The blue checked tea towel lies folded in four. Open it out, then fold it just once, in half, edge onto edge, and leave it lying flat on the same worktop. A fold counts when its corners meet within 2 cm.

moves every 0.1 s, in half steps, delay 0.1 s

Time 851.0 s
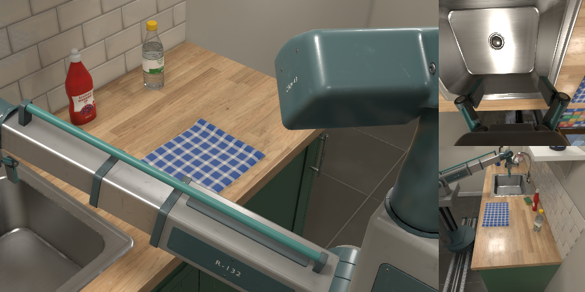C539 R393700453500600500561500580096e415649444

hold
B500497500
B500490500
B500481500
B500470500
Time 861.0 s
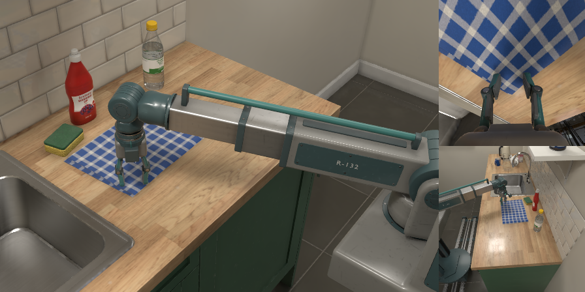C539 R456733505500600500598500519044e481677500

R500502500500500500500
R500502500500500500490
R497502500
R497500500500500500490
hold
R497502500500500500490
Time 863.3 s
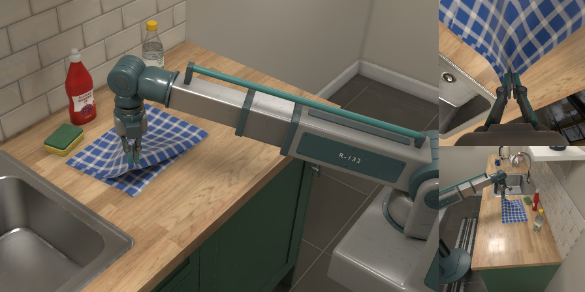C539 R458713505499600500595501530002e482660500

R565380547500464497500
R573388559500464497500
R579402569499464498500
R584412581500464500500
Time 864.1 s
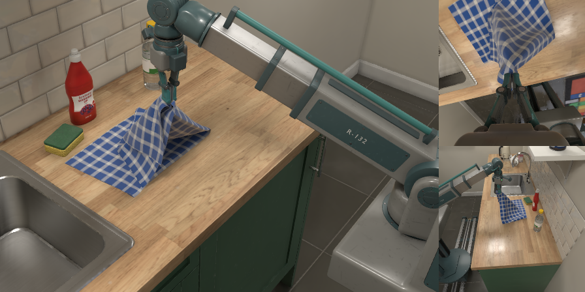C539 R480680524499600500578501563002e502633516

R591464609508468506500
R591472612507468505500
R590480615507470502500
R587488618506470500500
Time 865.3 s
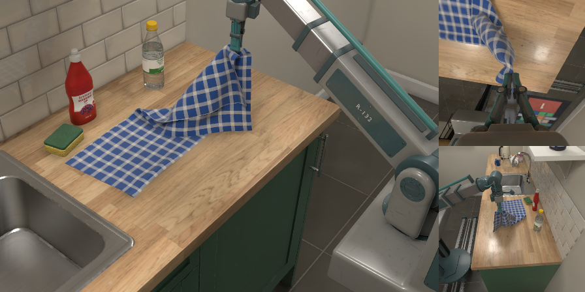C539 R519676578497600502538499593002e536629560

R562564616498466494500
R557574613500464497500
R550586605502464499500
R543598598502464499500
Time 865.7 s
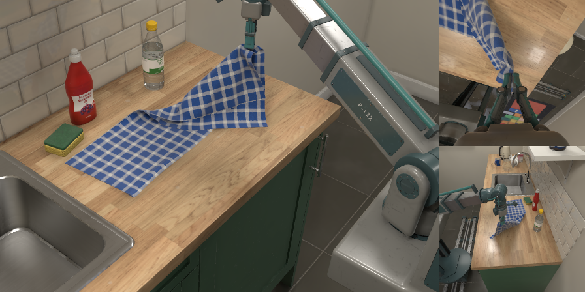C539 R529685596500600499520501598002e543636578

R533610586502464499500
R523622575500464500500
R513630560500466500500
R507634547501468502500
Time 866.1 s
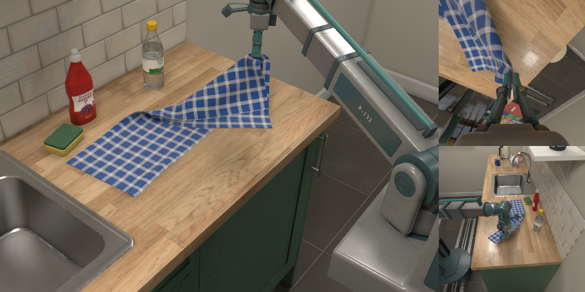C539 R535701611500600499501501600002e547650590

R501628531503472500500
R499618520503478500500
R496598511502484499500
R497578505500490500500
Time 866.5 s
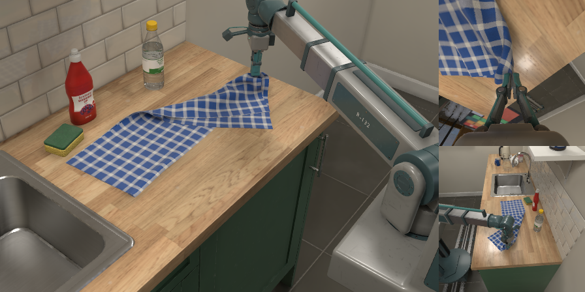C539 R535721617500600500485500599002e548667595

R497550503
R500528500
hold
hold
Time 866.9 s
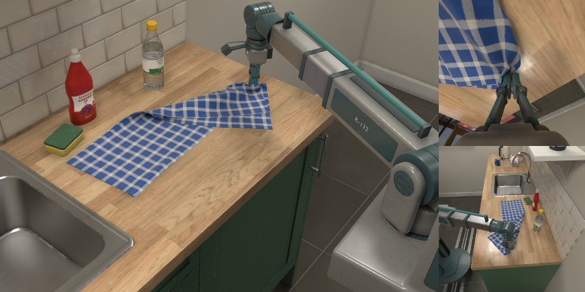C539 R535731618500600500481500598002e547676596

hold
hold
R500500500500500500515
R500498500500500500533
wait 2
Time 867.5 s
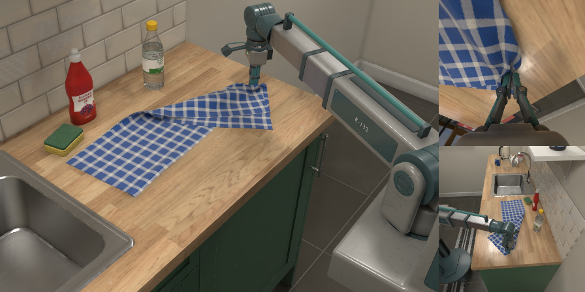C539 R535731618500600500481500598003e547676596

hold
hold
hold
R500500500500500500509
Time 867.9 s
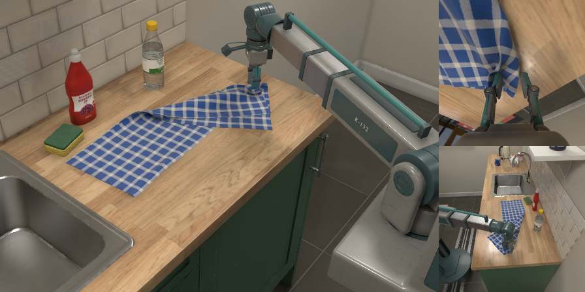C539 R535731618500600500481500598035e547676596

R500496500
R499490498500498500508
R501470486500490500500
R504454468500478500496
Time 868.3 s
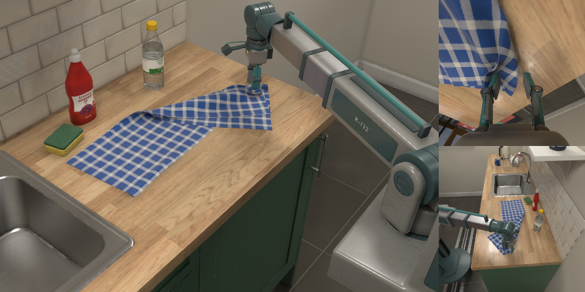C539 R535730618500600500480500598044e547676596

R507450435500456500500
R509458404500438500497
R512472383500424500500
R512480377500418500500
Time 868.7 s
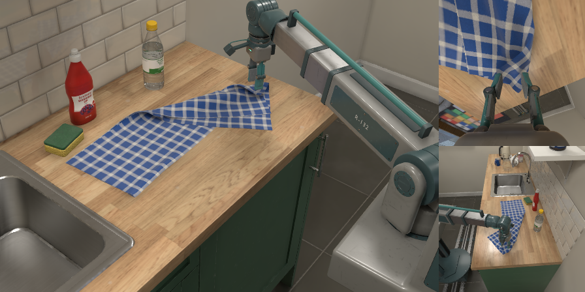C539 R536723608500600500459500591038e549670589

R512488386500424500500
R509492404500436500500
R506496437500456500500
R504498465
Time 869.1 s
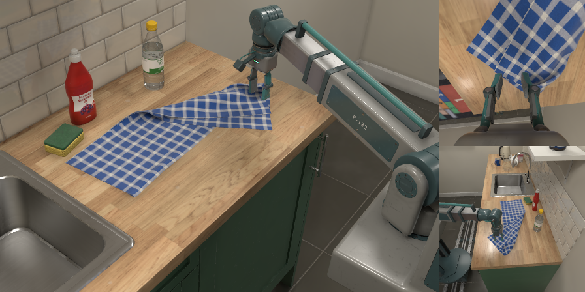C539 R538721591500600500427500568038e551668571

hold
hold
hold
hold
R508516506500494500500
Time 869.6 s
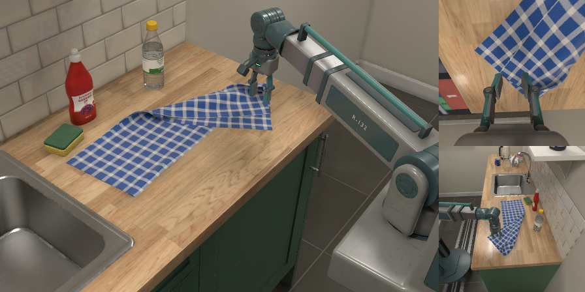C539 R538721588500600500422500563038e552668567

R515534511500490500500
R518552514500486500500
R516558512500488500500
R511554509
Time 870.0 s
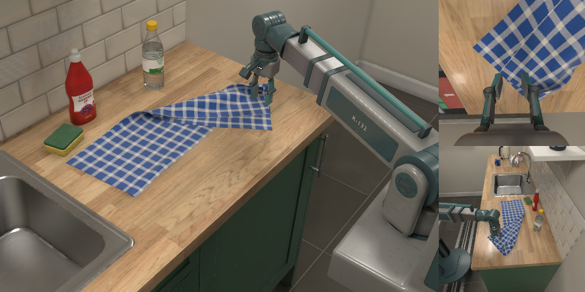C539 R540725589500600500420500560038e554671568

R507546505500496500500
R503530503
R501516502
hold
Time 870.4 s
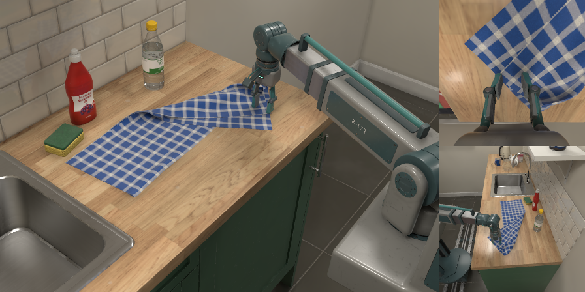C539 R541733590500600500418500557038e555677569

R501506502500500500497
R500504500500500500508
hold
hold
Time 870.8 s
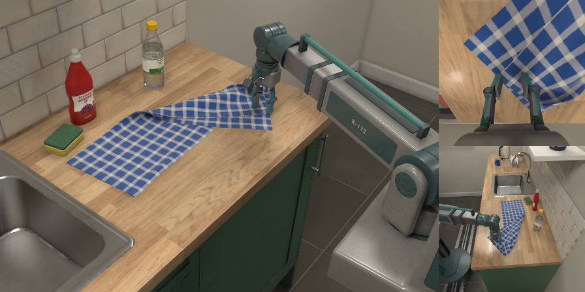C539 R541733590500600500417500556037e555678569

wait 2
R498504501500500500492
R497504503500500500490
R497502503500500500490
R495502504
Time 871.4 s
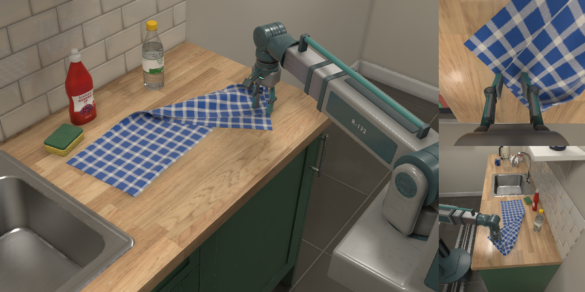C539 R541733590500600499417500556033e554678569

R495504504501500502490
R495504504501500502490
R497506503501500502490
R495506504500500500492
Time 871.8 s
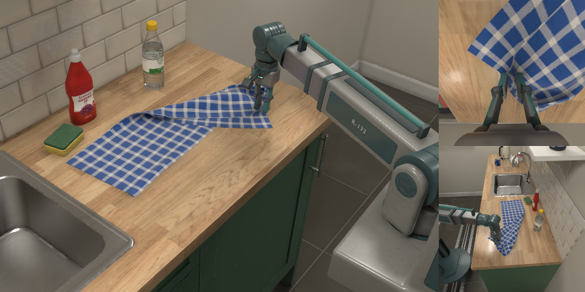C539 R540733590500600500417500556015e554678570

R495506504500500500494
hold
hold
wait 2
R497482503500502500500
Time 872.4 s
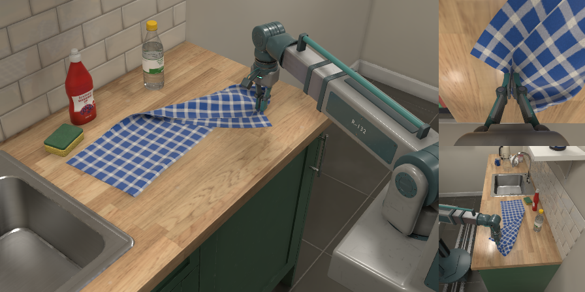C539 R540733591500600500417500556003e554678570

R497456503500506500500
R494426508500514500500
R489402515500520500500
R478392535500526500500
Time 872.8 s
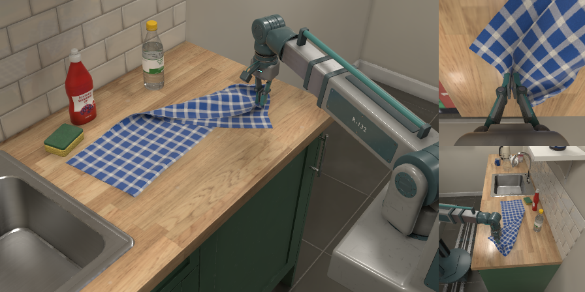C539 R539726591500600500420500559003e553674571

R465392554500530500500
R451404575500532500500
R442418591500534500500
R434438603500532500500
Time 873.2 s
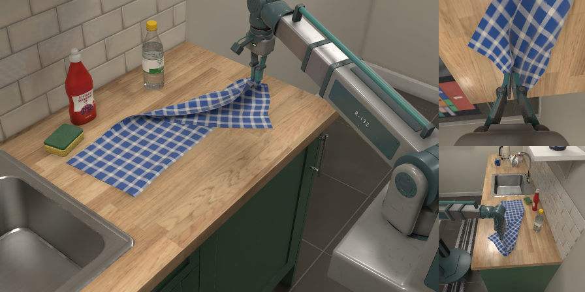C539 R534710600500600500430500571003e549660577

R429454610500532500500
R426474613500530500500
R424488617500530500500
R424504617500530500500
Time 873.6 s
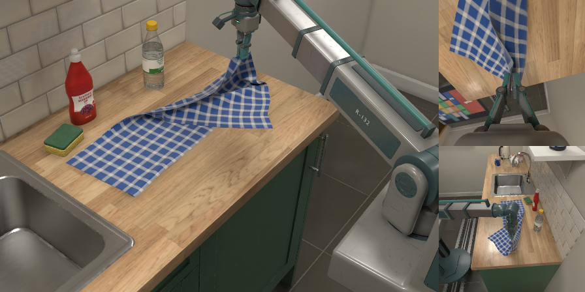C539 R523703616500600500443500582003e538652594

R426518616500532500500
R428536612500532500500
R432554605501534502500
R440576593501534502500
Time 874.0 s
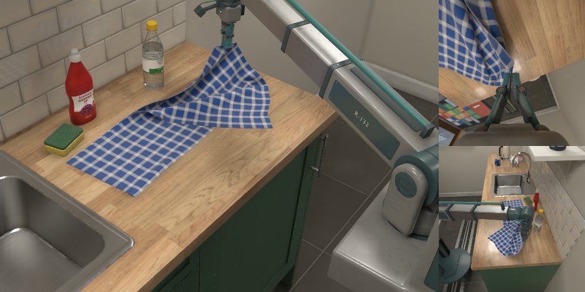C539 R512706634500600499457501590003e526653612

R451594578501534502500
R465602554500530500500
R478602535500524500500
R489590518500518500500
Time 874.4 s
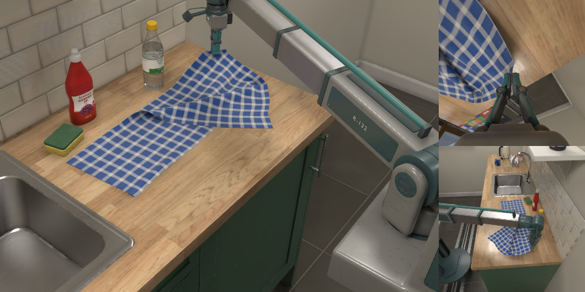C539 R504720646500600499474501597003e518664624

R495572507503512500500
R498548501
hold
R500510500500502500500
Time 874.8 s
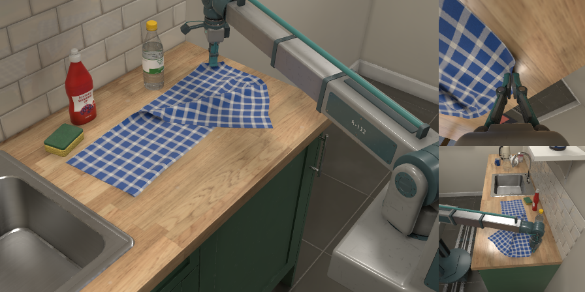C539 R503731647500600500480500598003e517675626

hold
hold
hold
R500500500500500500531
hold
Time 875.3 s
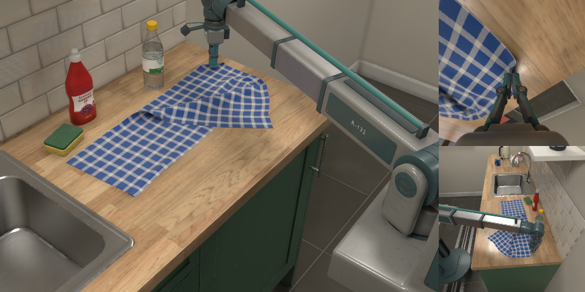C539 R503732647500600500481500598003e517676626

hold
hold
hold
hold
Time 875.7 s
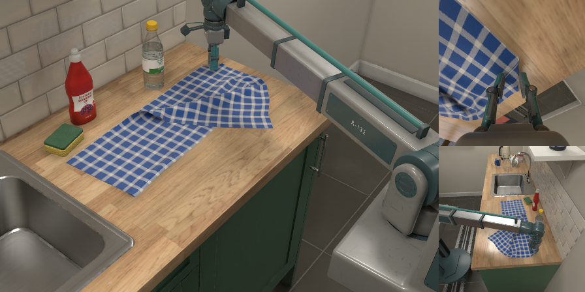C539 R503732647500600500481500598034e517676626

R500490500
R500472500
R500456494
R502448485
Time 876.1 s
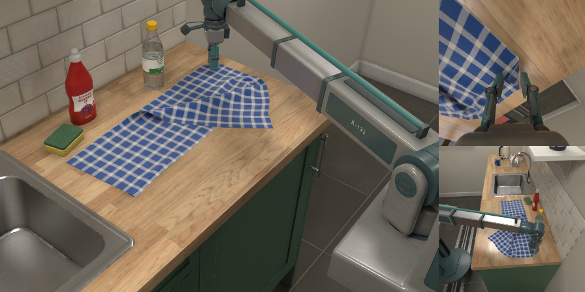C539 R503730647500600500481500598034e517675626

R505460472500500500466
R508480458
R509506452
R508530458
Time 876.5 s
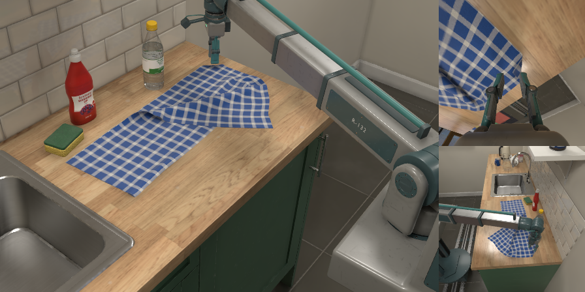C539 R504724644500600500481500598027e517669623

R504540478
R500538500
R494528524
R492516542
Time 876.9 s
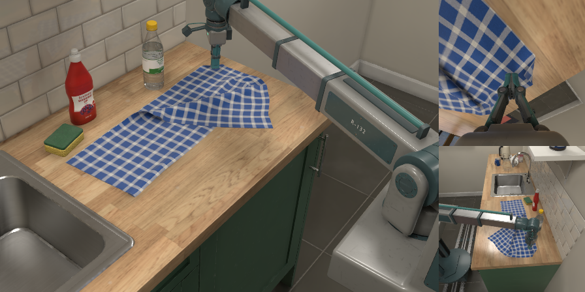C539 R505728639500600500481500598000e519673618

R491508553
R489504557
R491508550
R492516536
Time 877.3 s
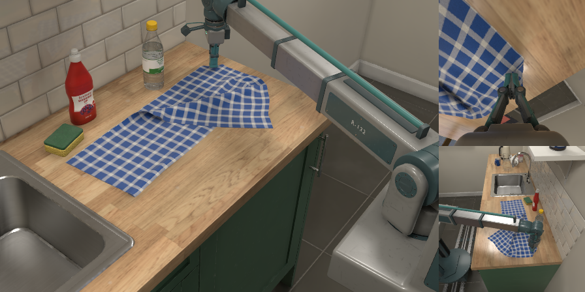C539 R503730646500600500481500598000e517675625

R497520521
R498518510
R500504503
R498486501
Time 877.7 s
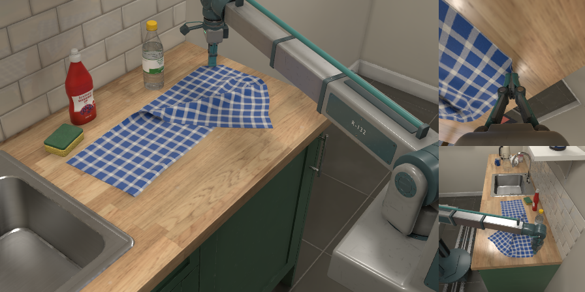C539 R502733651500600500481500598000e516677630

R498466501
R500446500
R495438486500496500500
R487444461500488500500
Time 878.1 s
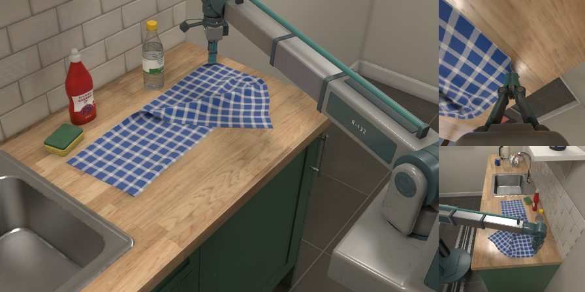C539 R502729651500600500481500598000e516674630

R475452432500478500510
R466456404500470500507
R468464409500472500500
R477476435
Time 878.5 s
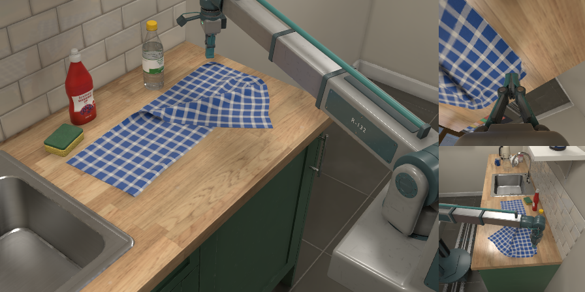C539 R499721643500600500472500596000e514666622

hold
hold
hold
hold
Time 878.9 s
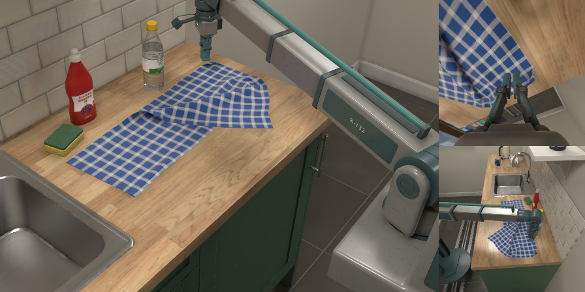C539 R497718635500600500465500594004e511664615

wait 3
R486494459500488500504
R470488420500474500506
R457488381500464500500
R453490368500460500500
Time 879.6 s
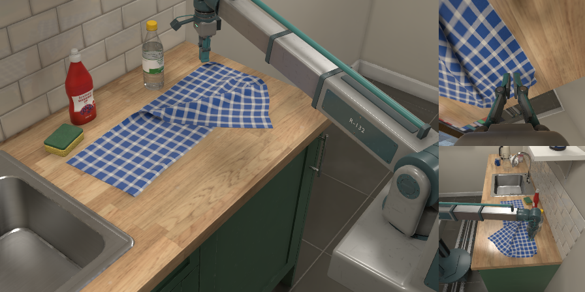C539 R495717631500600500460500592009e510663611

R452496364500458500500
R451498365500458500504
R452498364500458500500
R451498365500458500500
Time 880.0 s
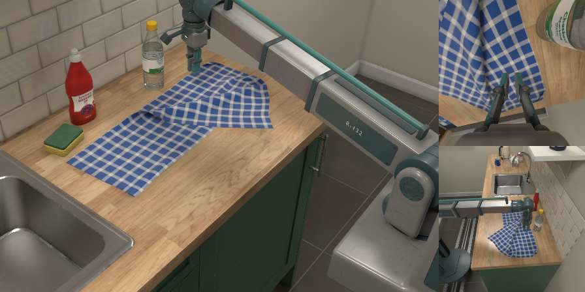C539 R488716610500600500441500581014e505663592

R448498365498458501503
R445500367498458501505
R436500370498458501500
R429500376500458500503
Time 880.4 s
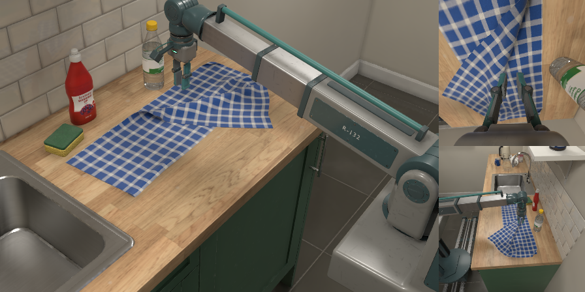C539 R480716589500600500425500566019e499662573

R415500383500458500500
R408500389499458498500
R399500397499458498500
R394500401499458498505
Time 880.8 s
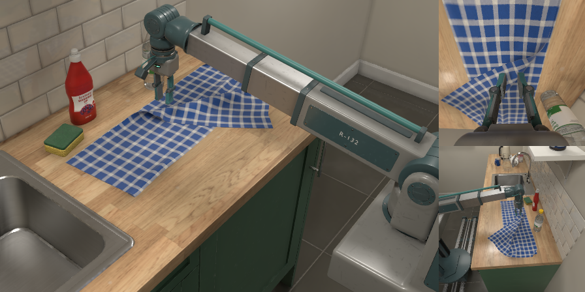C539 R468716570500600501412500547022e489663556

R391500404498458501500
R391500404498458501503
R390500405498458501500
R390502405500458500500
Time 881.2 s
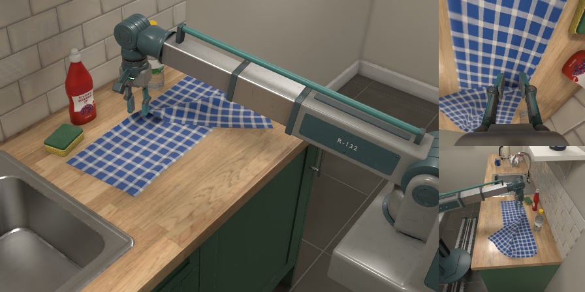C539 R452716555500600500403500526030e474662544

R390506405500460500500
R391510407500460500505
R395516408498460501500
R401522414498462501500
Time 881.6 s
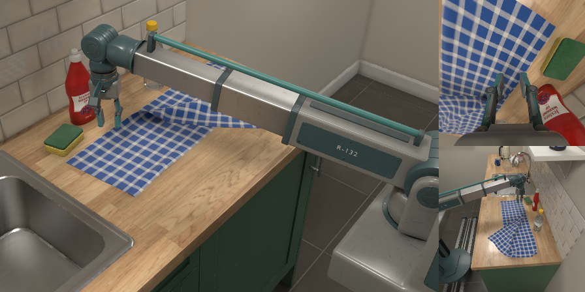C539 R435717540501600500400501504035e458663531

R411524423498466501500
R426522437500472500500
R450516456
R475508477500490500500
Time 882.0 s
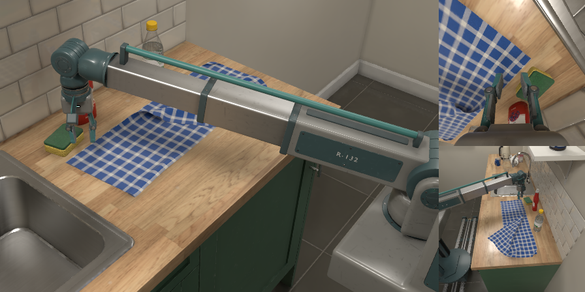C539 R420720528500600500401500485035e444666521

hold
hold
hold
R504518499
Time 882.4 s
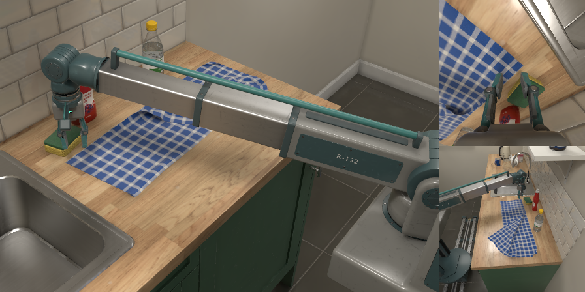C539 R417721525501600500402501481035e441666518

R509536498498498501500
R510554496
R509560498
R506554498500498500500
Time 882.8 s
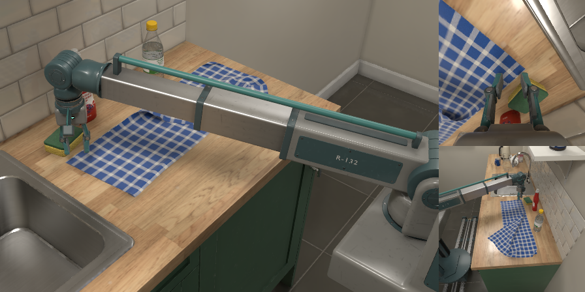C539 R418726525500600500402500480035e442670518

R504544499
R502530499
hold
hold
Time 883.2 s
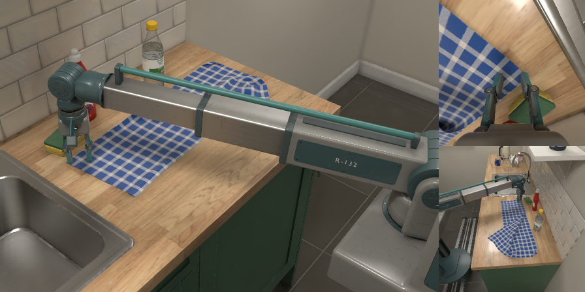C539 R419733524500600500402500479035e443677518

hold
R500502500500500500492
R501502502500500500490
R503502500500500500490
R504502502500500500490
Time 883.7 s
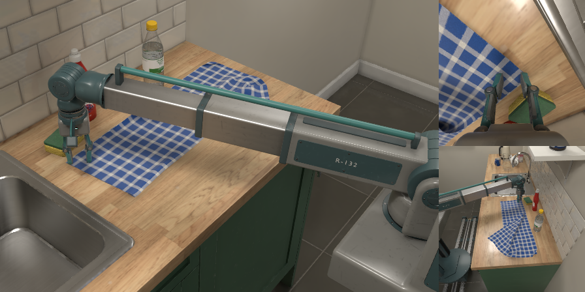C539 R419733524500600500402500479031e443677518

R504502502500500500490
R504504502500500500490
R504504502502500499492
R503504500502500499494
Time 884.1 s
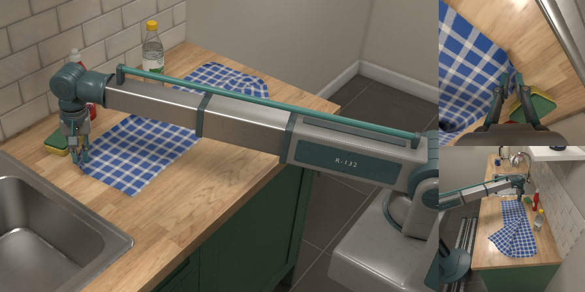C539 R420733525499600500402499479012e444677518

R503504500
R503504500
hold
hold
hold
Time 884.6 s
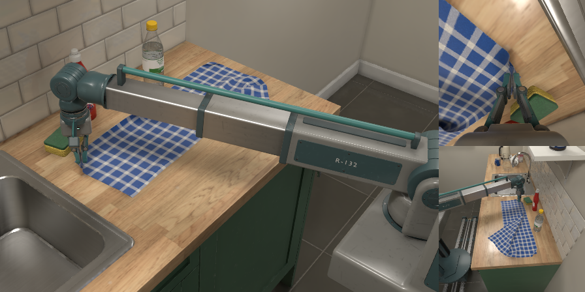C539 R420733525500600500402500479003e444677518

R505480506500506500500
R512456511500512500500
R527428522500524500500
R544410528500532500500
R567404531500540500500
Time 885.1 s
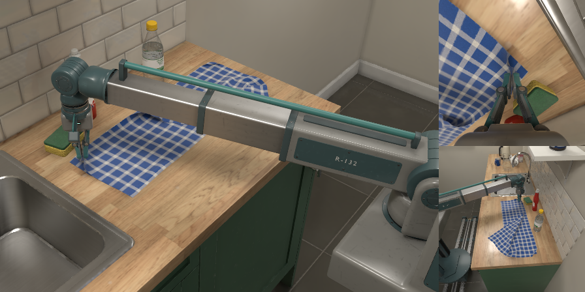C539 R422728526500600500401500484003e446673519

R587406530499546498500
R606414521500550500500
R619424508500550500500
R626436495500550500500
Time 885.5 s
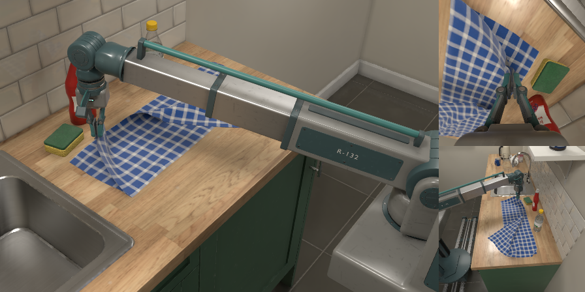C539 R433714531500600500400500507003e457660523

R631448483500548500500
R634460470499546498500
R633468458499546498500
R631476446499544498500
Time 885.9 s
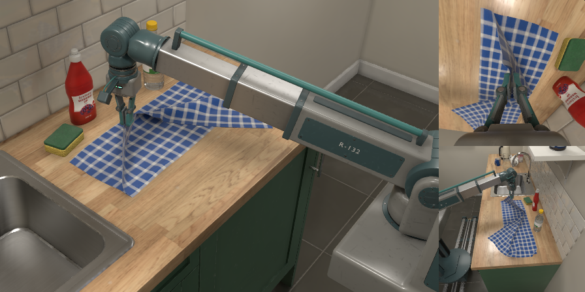C539 R453704529499600500405499533003e476653521

R627484436500544500500
R624494426500544500500
R619502417500544500500
R612510409499544498500
